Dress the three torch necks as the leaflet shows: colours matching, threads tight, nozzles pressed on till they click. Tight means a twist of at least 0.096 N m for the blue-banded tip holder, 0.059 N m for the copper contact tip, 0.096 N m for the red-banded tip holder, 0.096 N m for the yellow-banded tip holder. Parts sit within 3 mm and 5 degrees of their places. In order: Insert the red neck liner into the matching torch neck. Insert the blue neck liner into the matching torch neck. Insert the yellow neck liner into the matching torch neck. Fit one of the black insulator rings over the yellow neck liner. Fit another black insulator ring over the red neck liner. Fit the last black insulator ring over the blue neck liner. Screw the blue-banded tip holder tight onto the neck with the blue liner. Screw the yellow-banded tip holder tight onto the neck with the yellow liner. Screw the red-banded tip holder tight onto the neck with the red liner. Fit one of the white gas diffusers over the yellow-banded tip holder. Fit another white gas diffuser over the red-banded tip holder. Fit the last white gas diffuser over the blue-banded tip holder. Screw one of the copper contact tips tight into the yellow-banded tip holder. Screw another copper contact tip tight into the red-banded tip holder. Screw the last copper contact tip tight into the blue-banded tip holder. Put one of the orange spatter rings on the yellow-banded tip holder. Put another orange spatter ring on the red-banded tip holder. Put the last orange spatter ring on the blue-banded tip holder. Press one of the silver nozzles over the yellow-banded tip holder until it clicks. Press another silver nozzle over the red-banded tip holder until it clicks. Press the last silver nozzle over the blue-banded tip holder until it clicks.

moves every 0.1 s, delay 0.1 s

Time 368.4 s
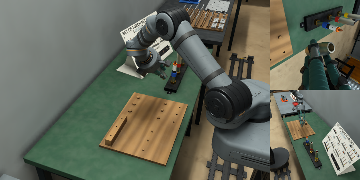C535 R540671540542572555476450583033e536581462

R529487559518532521500
R529487560519532521500
R527489558519530520500
R522498545515524515500
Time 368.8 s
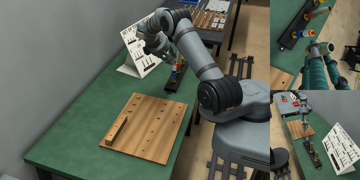C535 R553666565547571552533431564033e541587479

R514507530510515510500e504525519
R505506515506507505500e503518507
hold
R498500499501499500500
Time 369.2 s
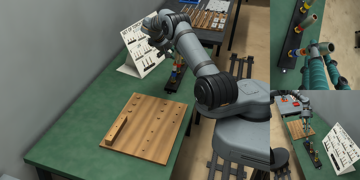C535 R557668574548571552549430551033e542593485

hold
hold
hold
hold
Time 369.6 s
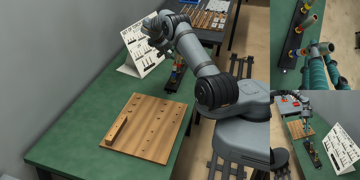C535 R557668574547571552549430552033e543593484

hold
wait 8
R500504500
R500508500
R500509500
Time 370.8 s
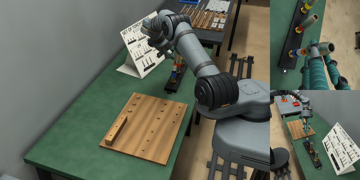C535 R557669574547571552549430552033e542595485

R500509500
R500509500501500500500
R500509500
R500508500
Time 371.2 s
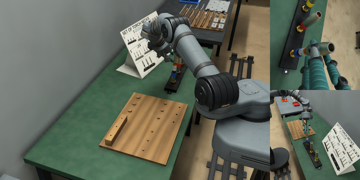C535 R557674574547571553549429551033e542597485

R500508500
R500505500
hold
hold
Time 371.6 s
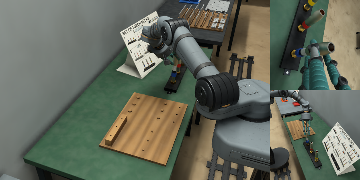C535 R557676574547571553549429551033e542599485

hold
hold
R500509500
R500517500
R500520500
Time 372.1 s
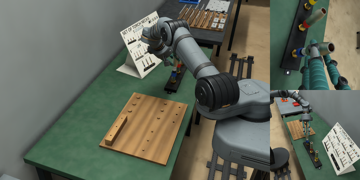C535 R557680574548571552549429551033e542601486

R500518500
R500514500
R500509500
R500510500
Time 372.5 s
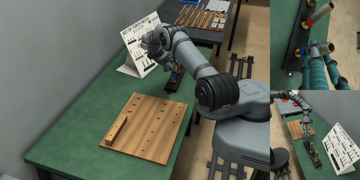C535 R557686574548570553549429551033e541606487

R500510500
R500511500
R500513500
R500512500
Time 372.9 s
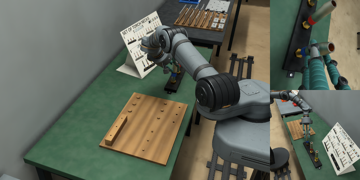C535 R557689574548570554548428550033e541608487

hold
R501505500
R501503500
R501501500
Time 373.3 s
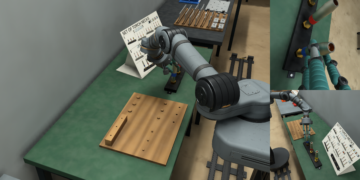C535 R557689574548570553548428550033e541608487

R501500500
R501499500
hold
hold
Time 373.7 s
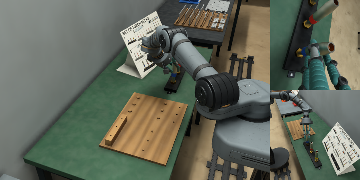C535 R557689574547570553549429551033e541607487

R500500500500500500510
R500500500500500500509
hold
hold
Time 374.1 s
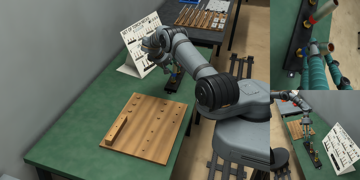C535 R557689574547570553549429551042e541607487

hold
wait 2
R493494491500500500518
R484486482
R475477474
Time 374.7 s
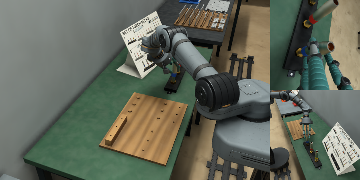C535 R555687571547570553549429551044e540604484

R472471469
R473468470
R475468472
R481474478
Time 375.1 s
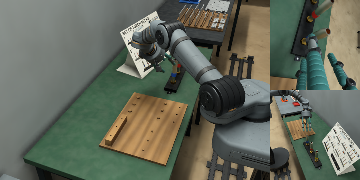C535 R544674559547570554548429551060e535594473

R487483485
R493492493
hold
hold
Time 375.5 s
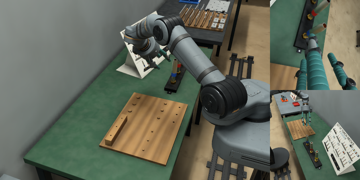C535 R538667553547570553549429551060e534591470

hold
hold
hold
hold
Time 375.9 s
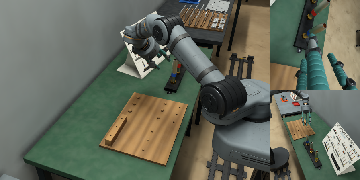C535 R538667553547570553549429551060e533591470

hold
hold
hold
hold
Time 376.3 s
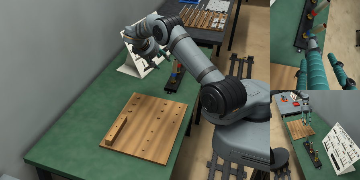C535 R538667553547570553549429551060e533591470

hold
hold
hold
hold
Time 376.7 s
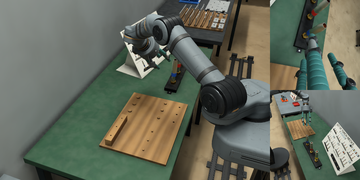C535 R538667553547570553549429551060e533591470

done
